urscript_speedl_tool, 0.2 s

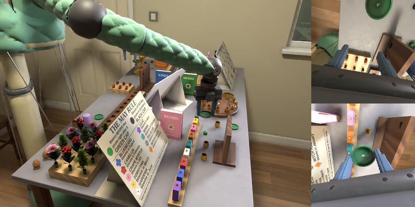R 223 534 923, 0 100 0, 100 0 7, 53. L -191 559 1770, 0 100 0, 96 0 -28, 69. Base. Camera 750, 0 47 88, 100 0 0

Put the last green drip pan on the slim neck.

speedl(in_tool([0.004, 0.001, -0.001, 0.00, -0.01, 0.00]), a=5) # right
rq_move(151) # right
speedl(in_tool([0.004, 0.000, 0.002, 0.01, -0.01, 0.00]), a=5) # left
rq_move(95) # left
set_base([-0.066, -0.099, 0.27])
